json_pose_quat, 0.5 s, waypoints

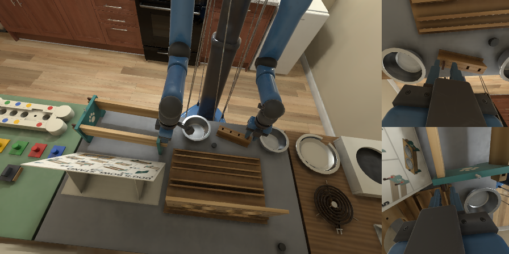R 580 -134 155, 1 -12 -99, -99 -13 0, 24. L 429 243 114, -2 0 -100, -8 -100 0, 28. Base. Camera 902 14 833, -51 -7 -86, -27 96 8
{"right": {"position": [0.580, -0.134, 0.155], "rotation": [0.040, 0.750, -0.659, 0.045], "gripper": 0.024}, "left": {"position": [0.429, 0.243, 0.114], "rotation": [0.000, 0.999, -0.039, -0.009], "gripper": 0.028}, "base": [0.000, 0.000, 0.000]}

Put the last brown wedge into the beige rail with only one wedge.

{"left": {"position": [0.416, 0.247, 0.106], "rotation": [0.000, 0.999, -0.051, -0.012]}}
